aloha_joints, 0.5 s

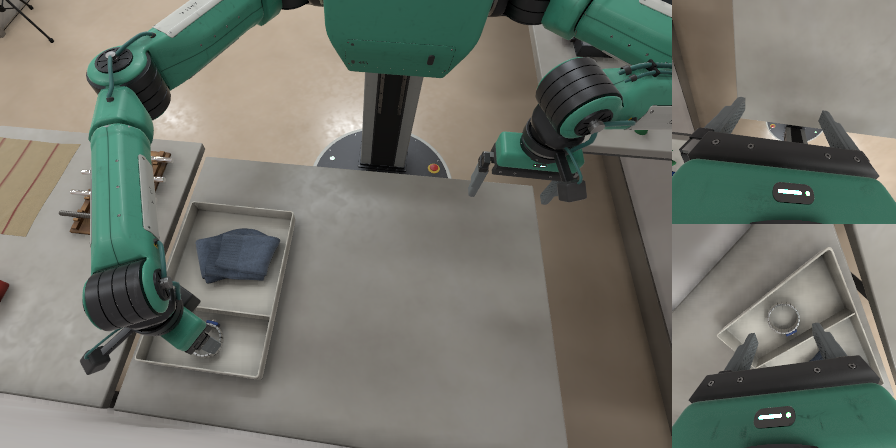R joints 90 31 -89 57 -91 91 -130, 770 -291 880, 0 0 -100, -41 -91 0, 81. L joints 91 50 -75 120 98 -103 71, 483 212 972, 0 -1 -100, 0 -100 1, 110. Torso joints 527. Base. Camera 864 -13 1514, -46 -10 -88, -15 99 -3
[1.586, 0.878, -1.315, 2.094, 1.713, -1.791, 1.235, 1.00, 1.570, 0.534, -1.553, 0.989, -1.581, 1.580, -2.263, 0.74, 0.527, 0.000, 0.000, 0.000]

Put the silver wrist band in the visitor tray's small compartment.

[1.586, 0.878, -1.315, 2.094, 1.713, -1.791, 1.235, 1.00, 1.623, 0.591, -1.536, 1.103, -1.561, 1.643, -2.274, 0.81, 0.527, 0.000, 0.000, 0.000]
